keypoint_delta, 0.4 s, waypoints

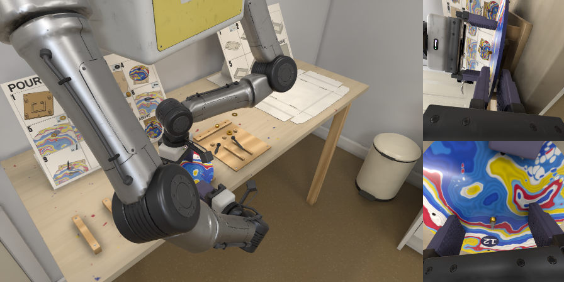R -86 583 598, 0 100 0, -41 0 -91, 94. L -21 597 532, -68 0 73, 0 100 0, 15. Base. Camera 624, 1 63 78, 100 -1 0

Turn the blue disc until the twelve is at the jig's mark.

R501502500512500500488500502 L500500500 B500500500
